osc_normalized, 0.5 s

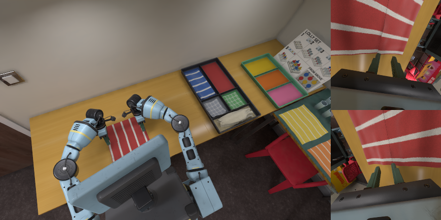R 552 -118 882, -50 0 -87, 87 0 -50, 31. L 553 114 884, -50 0 -87, -87 0 50, 31. Base. Camera 126 -46 1943, 41 -22 -89, -41 -91 4

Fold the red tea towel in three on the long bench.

[0.121, 0.015, 0.251, -0.005, -0.524, 0.004, 0.24, 0.128, -0.002, 0.257, 0.002, -0.523, -0.004, 0.25, 0.000, 0.000, 0.000]
